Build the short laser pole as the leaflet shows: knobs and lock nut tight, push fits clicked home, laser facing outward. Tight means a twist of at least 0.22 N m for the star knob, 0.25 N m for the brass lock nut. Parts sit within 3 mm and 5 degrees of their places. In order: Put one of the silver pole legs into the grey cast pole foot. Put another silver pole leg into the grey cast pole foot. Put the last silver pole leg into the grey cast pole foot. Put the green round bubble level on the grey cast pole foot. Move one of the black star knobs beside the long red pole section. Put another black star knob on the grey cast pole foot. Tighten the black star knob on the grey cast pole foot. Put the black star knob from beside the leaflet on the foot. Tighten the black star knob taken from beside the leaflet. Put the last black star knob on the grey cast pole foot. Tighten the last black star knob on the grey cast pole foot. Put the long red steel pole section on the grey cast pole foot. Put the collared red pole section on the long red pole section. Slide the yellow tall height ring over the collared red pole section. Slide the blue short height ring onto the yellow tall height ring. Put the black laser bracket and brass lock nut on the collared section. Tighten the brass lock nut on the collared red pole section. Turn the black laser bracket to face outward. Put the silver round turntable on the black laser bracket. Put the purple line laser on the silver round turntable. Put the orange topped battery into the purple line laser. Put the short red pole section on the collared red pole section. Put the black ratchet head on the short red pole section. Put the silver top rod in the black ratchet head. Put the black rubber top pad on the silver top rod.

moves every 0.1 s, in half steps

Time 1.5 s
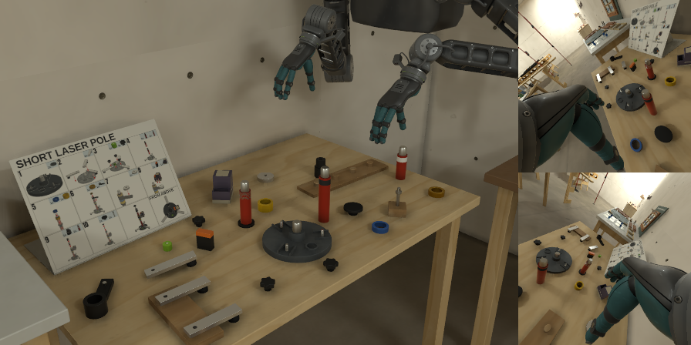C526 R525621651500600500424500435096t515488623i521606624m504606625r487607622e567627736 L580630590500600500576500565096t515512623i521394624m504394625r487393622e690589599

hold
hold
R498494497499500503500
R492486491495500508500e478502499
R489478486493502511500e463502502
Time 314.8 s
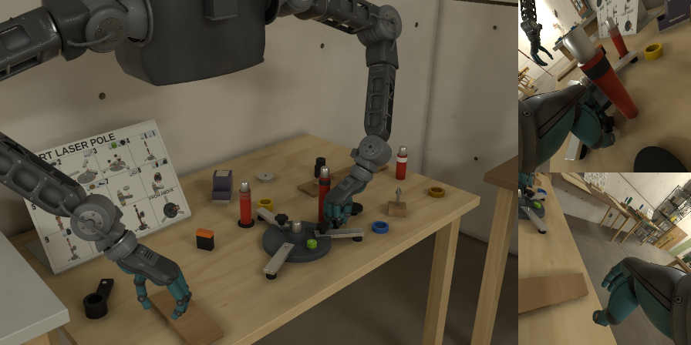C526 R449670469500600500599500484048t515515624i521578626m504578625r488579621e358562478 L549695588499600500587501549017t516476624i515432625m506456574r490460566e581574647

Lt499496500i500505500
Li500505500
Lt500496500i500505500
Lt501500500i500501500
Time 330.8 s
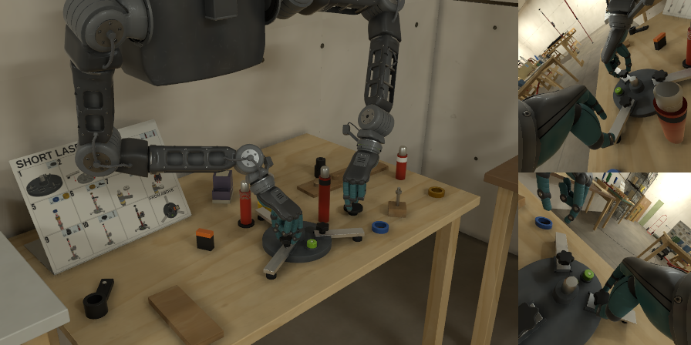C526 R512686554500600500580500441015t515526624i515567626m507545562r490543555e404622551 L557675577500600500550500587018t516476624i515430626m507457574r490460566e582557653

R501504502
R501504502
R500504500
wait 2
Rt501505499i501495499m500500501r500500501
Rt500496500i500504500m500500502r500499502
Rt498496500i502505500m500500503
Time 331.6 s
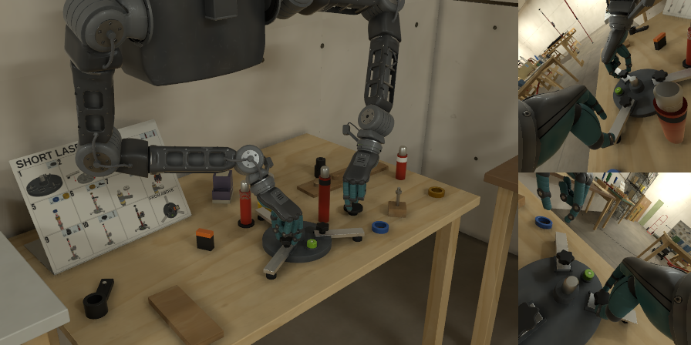C526 R512687554500600501580500440017t515525624i515568626m507545563r490543556e404622551 L557675577500600500550500587018t516476624i515430626m507457574r490460566e582557653

Rt492498500i507502500r500499502
Rt486503500i514497500m500500502r500500502
Rt484507500i515493500m500500502r500500502
Rt489509500i510492500
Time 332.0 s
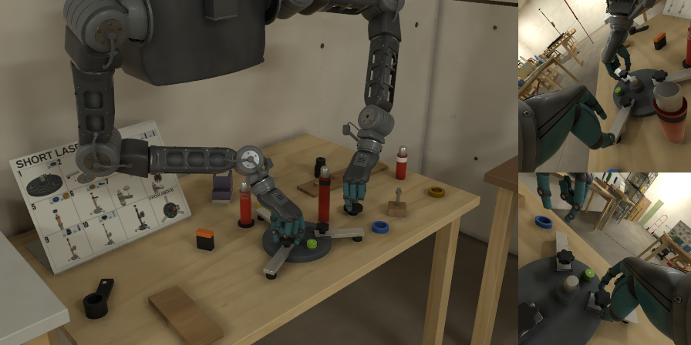C526 R512687554500600501580500441016t501525624i529568626m507545566r490542559e404622551 L557675577500600500550500587018t516476624i515430626m507457574r490460566e582557653

Rt498510500i502491499m500500502r500500501
Rt506511499i496489498r500500501
Rt509511499i493489497
Rt510507500i494491498
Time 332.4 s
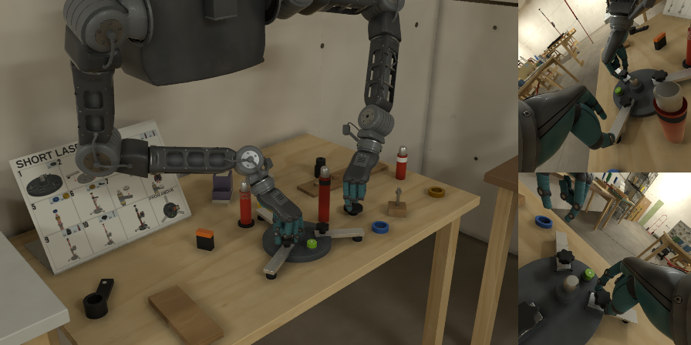C526 R512687554500600501580500441005t498533624i531561626m507545568r490542560e404622551 L557675577500600500550500587018t516476624i515430626m507457574r490460566e582557653

Rt510506500i494492498r500500501
Rt511506499i494492497
Rt511507498i493492496m500500501
Rt512508498i493492497
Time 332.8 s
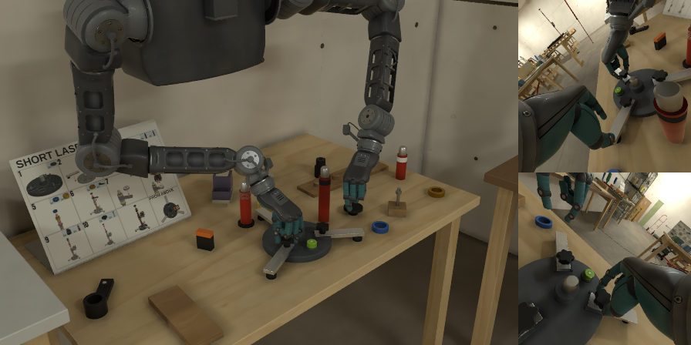C526 R512687554500600500580500441010t502530624i527563626m507545568r490542561e404622551 L557675577500600500550500587018t516476624i515430626m507457574r490460566e582557653

Rt512509498i492492497
Rt512510497i493491497
Rt511511497i494490497
Rt510512497
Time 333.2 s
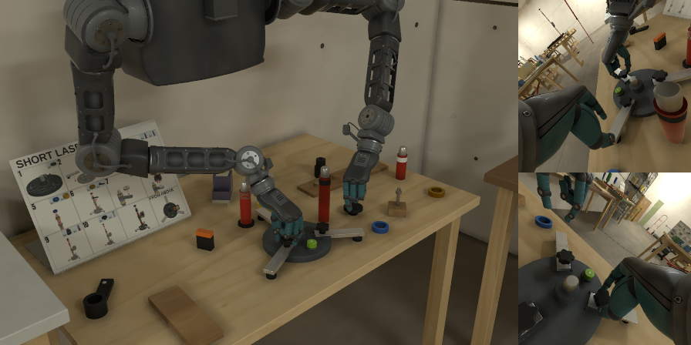C526 R512687554500600500580500441015t511526624i517567626m507545569r490542561e404622551 L557675577500600500550500587018t516476624i515430626m507457574r490460566e582557653

Rt504499500i497501500
Rt502496500i499504500
Rt500496499i500504499
Rt495498499i505502499
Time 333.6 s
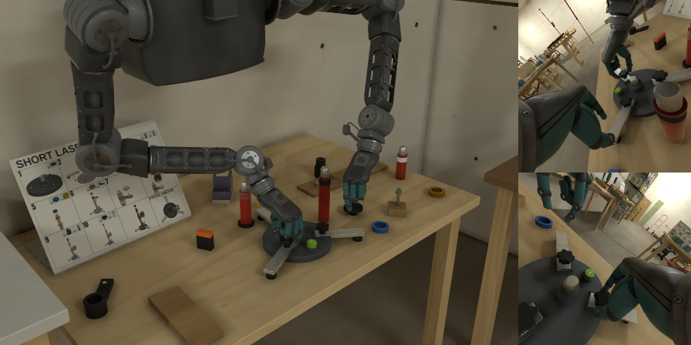C526 R512687554500600501580500441020t515523624i515570626m507545569r490542561e404622551 L557675577500600500550500587018t516476624i515430626m507457574r490460566e582557653

Rt488502500i511499500
Rt484506500i515494500
Rt486508500i513492500
Rt494509500i505492500
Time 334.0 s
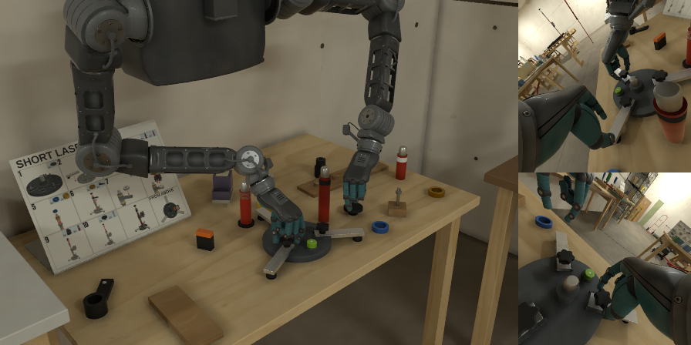C526 R512687554500600501580500441014t498527624i531566625m507545569r490542561e404622551 L557675577500600500550500587018t516476624i515430626m507457574r490460566e582557653

Rt503511500i498490499
Rt509512499i494488498
Rt511508500i494491498
hold
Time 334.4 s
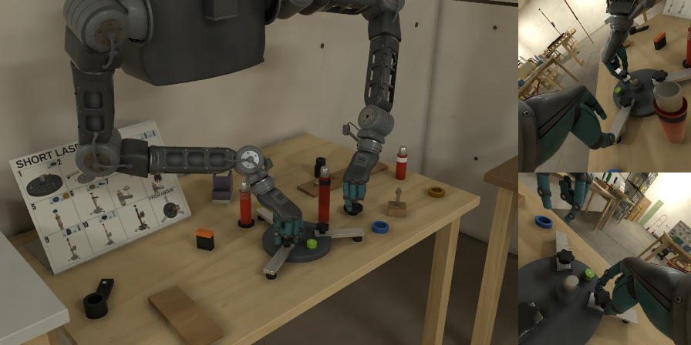C526 R512687554500600501580500441006t498532624i531561626m507545569r490542561e404622551 L557675577500600500550500587018t516476624i515430626m507457574r490460566e582557653

Rt511507499i494492497
Rt511507498i493492496
Rt512508498i492492497
Rt512508498i492492497
